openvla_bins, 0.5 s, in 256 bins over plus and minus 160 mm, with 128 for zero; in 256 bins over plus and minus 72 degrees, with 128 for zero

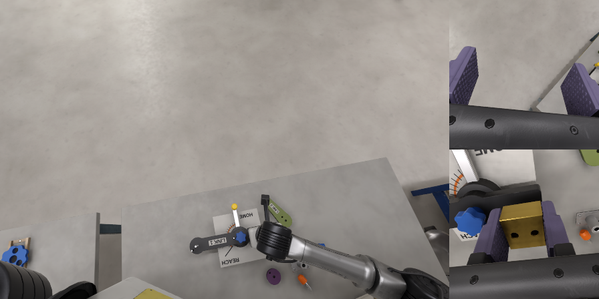R 119 270 675, -1 28 96, 98 -17 7, 38. L -381 -159 181, 44 -38 81, 70 71 -5, 94. Base. Head 20 69. Camera 898, 0 -36 -93

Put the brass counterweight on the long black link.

129 133 140 128 127 128 75 128 128 128 128 128 128 255 128 128 128 128 128
